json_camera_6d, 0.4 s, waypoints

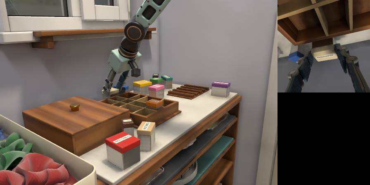R -99 -17 895, -33 65 69, -69 32 -64, 53. Camera 1080, -3 -96 -27
{"arm": {"position": [-0.099, -0.017, 0.895], "rotation": [0.638, 0.690, -0.341, -0.694, 0.324, -0.643], "gripper": 0.053}}

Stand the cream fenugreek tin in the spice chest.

{"arm": {"position": [-0.100, -0.024, 0.893], "rotation": [0.638, 0.690, -0.341, -0.694, 0.324, -0.643], "gripper": 0.042}}
